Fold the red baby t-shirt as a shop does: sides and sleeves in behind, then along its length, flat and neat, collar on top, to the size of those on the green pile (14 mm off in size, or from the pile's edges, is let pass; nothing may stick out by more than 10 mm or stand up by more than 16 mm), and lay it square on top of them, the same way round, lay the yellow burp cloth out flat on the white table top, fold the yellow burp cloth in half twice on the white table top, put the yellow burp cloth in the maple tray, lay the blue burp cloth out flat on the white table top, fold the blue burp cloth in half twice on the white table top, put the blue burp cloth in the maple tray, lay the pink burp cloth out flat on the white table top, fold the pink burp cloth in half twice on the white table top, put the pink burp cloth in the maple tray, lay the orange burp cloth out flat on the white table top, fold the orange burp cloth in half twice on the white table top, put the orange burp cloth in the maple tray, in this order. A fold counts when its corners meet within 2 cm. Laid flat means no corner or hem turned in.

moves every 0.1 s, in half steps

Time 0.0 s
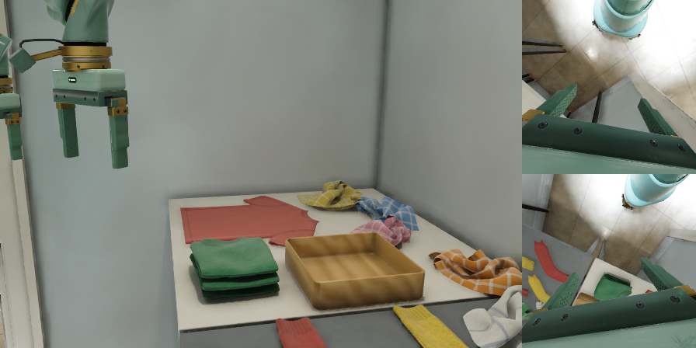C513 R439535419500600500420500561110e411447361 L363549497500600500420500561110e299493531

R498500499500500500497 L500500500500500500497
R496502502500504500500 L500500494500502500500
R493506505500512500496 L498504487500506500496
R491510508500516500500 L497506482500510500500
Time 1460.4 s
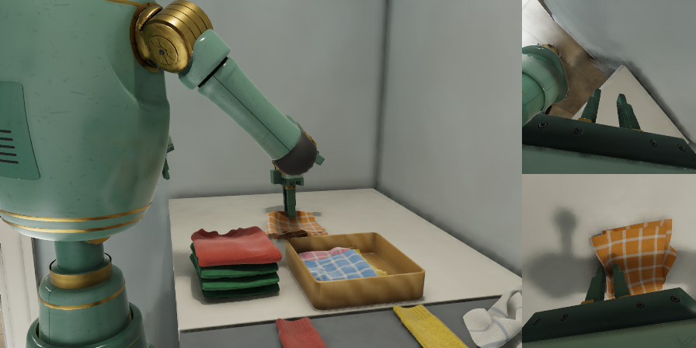C513 R520599549506599488526487404018e517544484 L428584581514595527569471566030e363566538

R498502509503504503500
R497502510504502501500
R497500513507502501500
R496500515506502502500
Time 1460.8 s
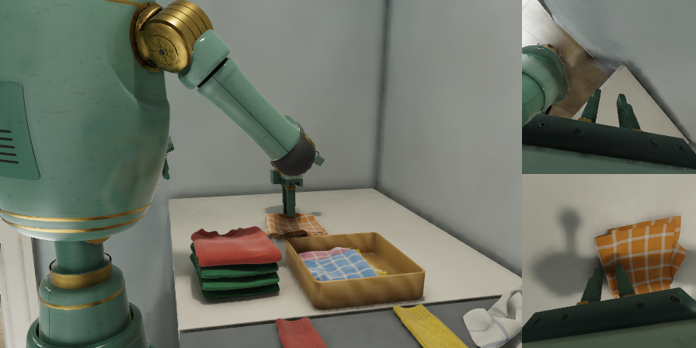C513 R520599552504600491524491403024e516544484 L428584581514595527569471566030e363566538

R494502516506502502500
R494500519507502501500
R496494517507502501500
R496488515507502501500
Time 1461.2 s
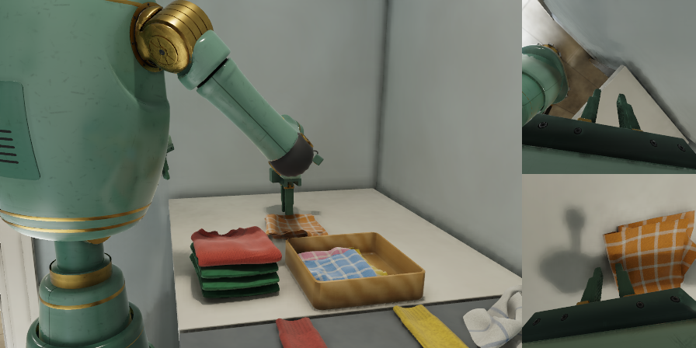C513 R518599556503600496522496403024e515545486 L428584581514595527569471566030e363566538

R497482510504502501500
R497476503504502501505
R499470492
R502466476504500501504
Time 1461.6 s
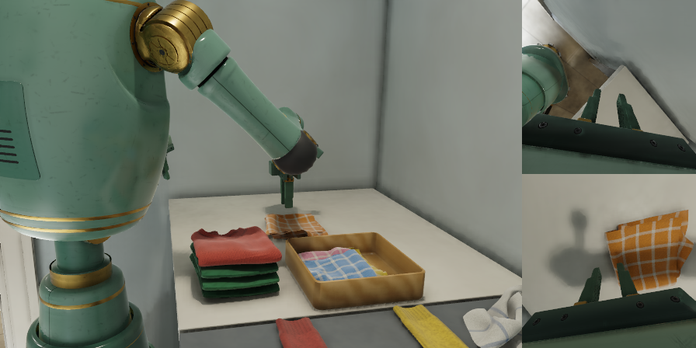C513 R518593555502600499521499402033e517543484 L428584581514595527569471566030e363566538

R501466464
R501472456502500501500e515490458
R501484456
R502496457500502500505
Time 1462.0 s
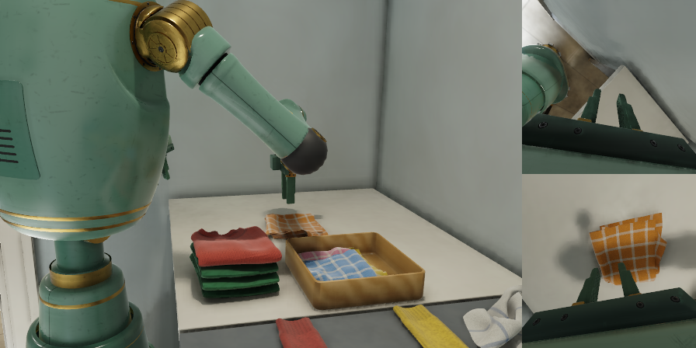C513 R518588547502600501521501402033e521541475 L428584581514595527569471566030e363565539

R502502457
R502502457
R502502457
R502504454499502502500
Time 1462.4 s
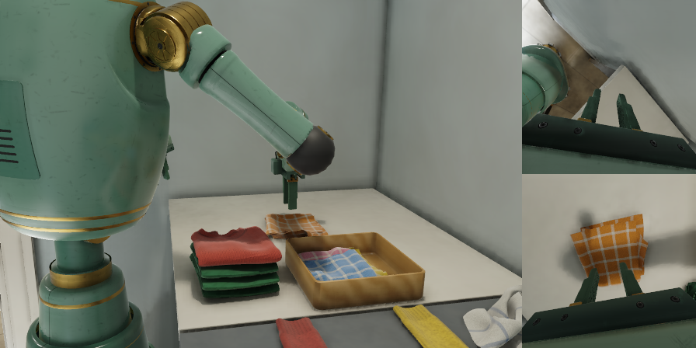C513 R519589537502600501520501402038e523539465 L428584581514595527569471566030e363566539

R502506454
R502508454
R502510454500502500500
R504508459500502500506e499490457
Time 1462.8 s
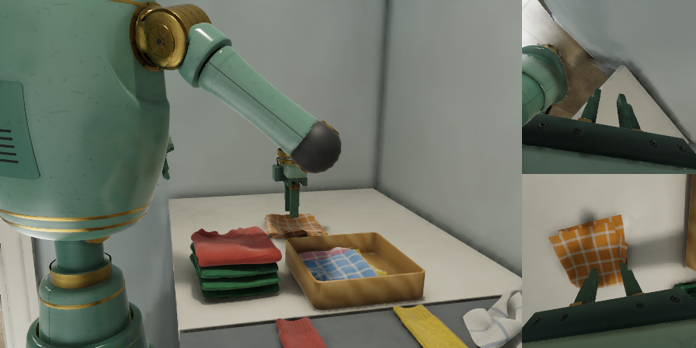C513 R520591527502600501519501402042e524535455 L428584581514595527569471566030e363566539

R504508461
R503510466
R501506480
hold
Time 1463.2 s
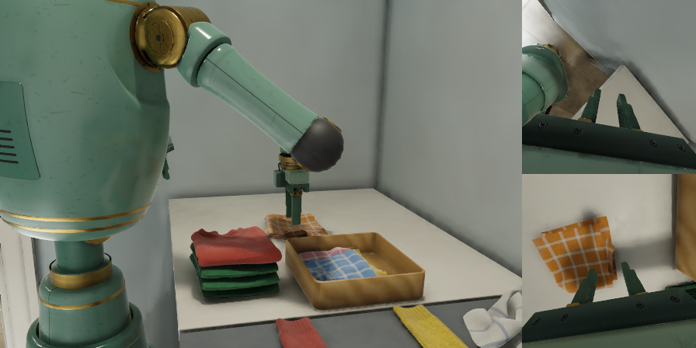C513 R520592521502600501519501402044e523533448 L428584580514595527569471566030e363566538

hold
R500510500
R500522500
R500528500
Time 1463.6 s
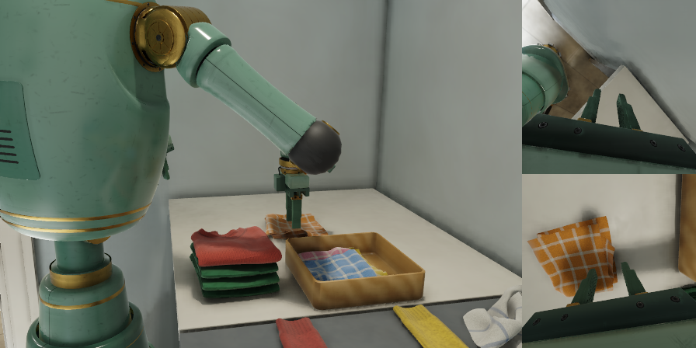C513 R520596521502600501519501402044e523534449 L428584581514595527569471566030e363566538

R499526502
R499514502498500499500
hold
hold
hold
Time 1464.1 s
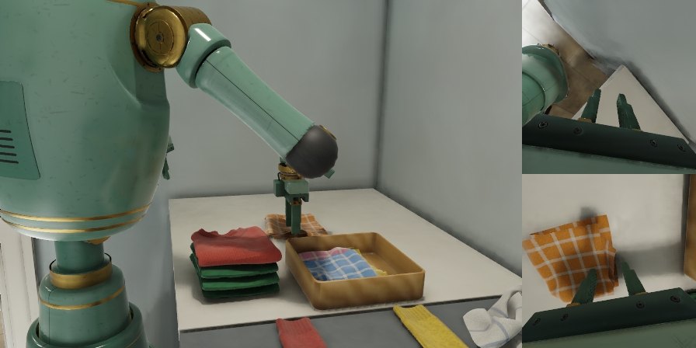C513 R520598521502600500519500402044e521536449 L428584581514595527569471566030e363566538

R500502500
R499504502
R497506500502500501500
R499506502
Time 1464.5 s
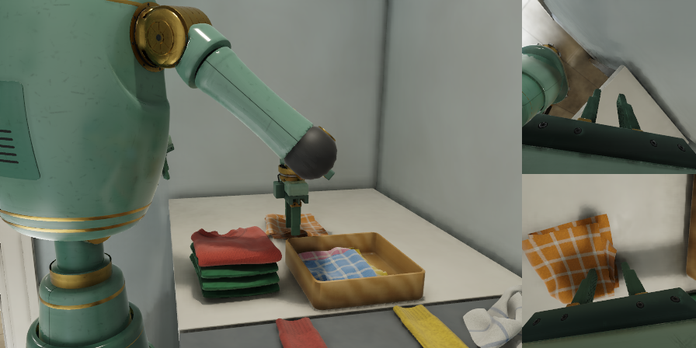C513 R520599521502600500519500402044e521537449 L428584581514595527569471566030e363566538

R499506502
R500508500
R500508500
R498506499
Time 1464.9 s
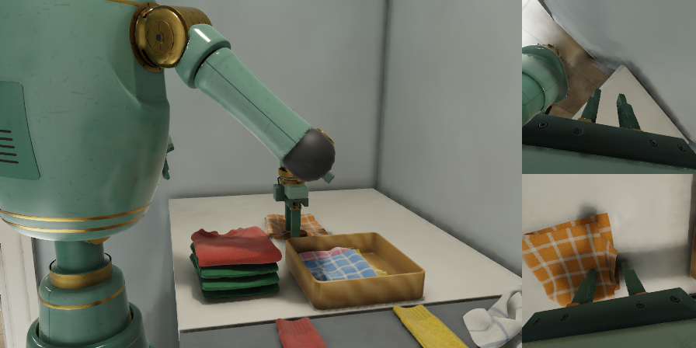C513 R520601522502600501519500402044e520538449 L428584581514595527569471566030e363566538

R499506502
R499506502
R499504502
hold
R500498500
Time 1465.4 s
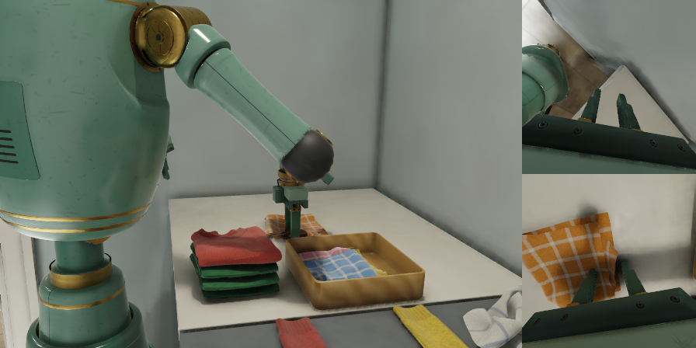C513 R520602522502600501519501402044e520538450 L428584580514595527569471566030e363566538

hold
R500500500
hold
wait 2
R499500502500500500496
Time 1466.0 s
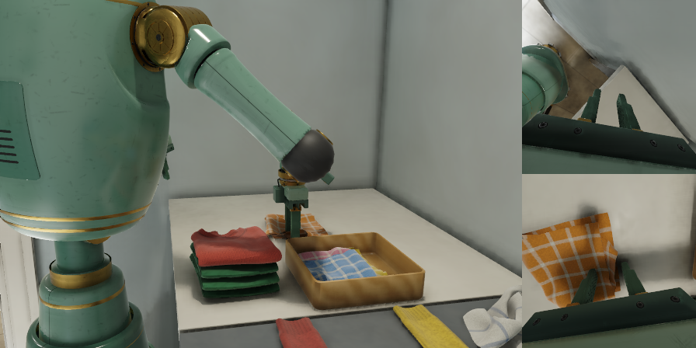C513 R520602522502600501519501402044e520538450 L428584581514595527569471566030e363566538

R497500503
R496500505500500500495
R496500505
R499500504500500500496
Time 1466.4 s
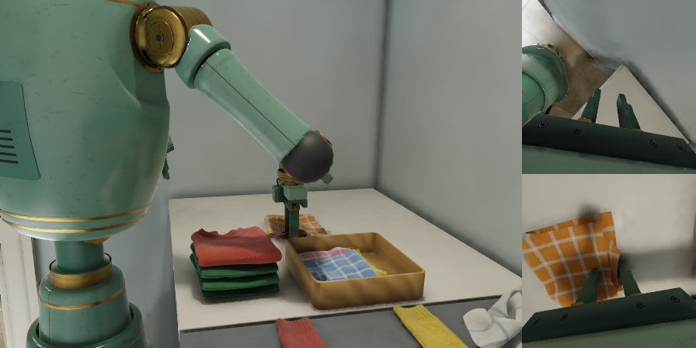C513 R519602523502600501519501402035e520539450 L428584581514595527569471566030e363566538

R499500504
R499500504500500500496
R499500504
R499500504500500500496
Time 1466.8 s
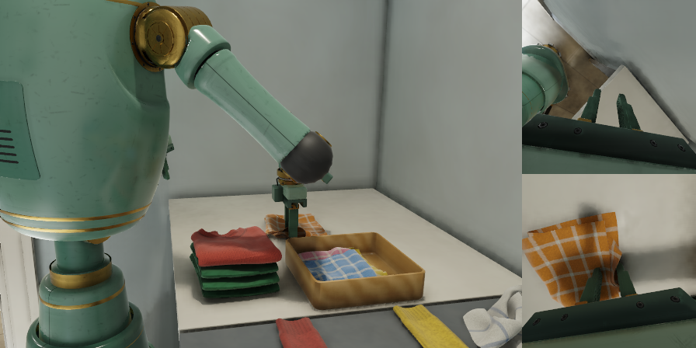C513 R519602524501600501519501402027e520539451 L428584581514595527569471566030e363566538

R499498504
R499500504500500500496
R499500504
R499500504500500500496
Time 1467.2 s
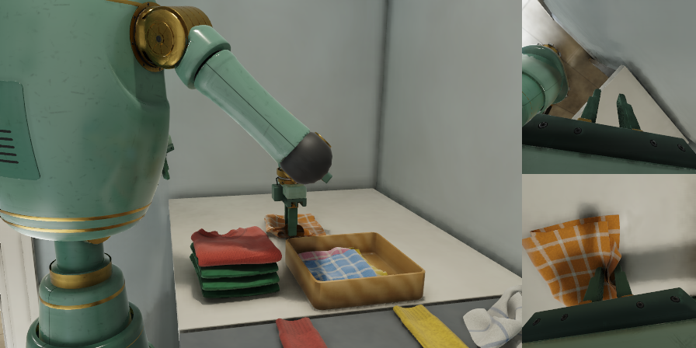C513 R519602525501600501519501402019e520540452 L428584581514595527569471566030e363566538

R499500504
R499500504500500500496
R498500506
R498500506500500500497
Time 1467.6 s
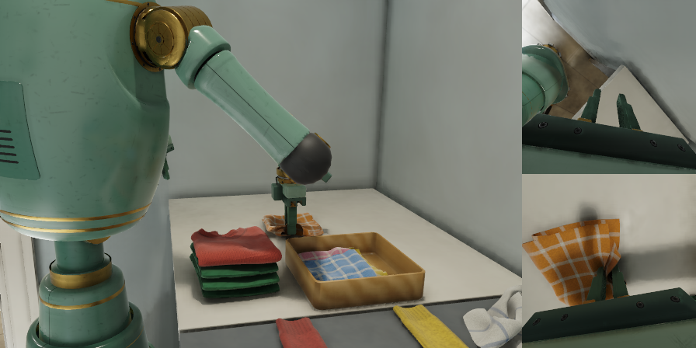C513 R519602526502600501519500402012e519540454 L428584581514595527569471566030e363566538

R499500504
R500500503500500500497
hold
R500500500500500500503
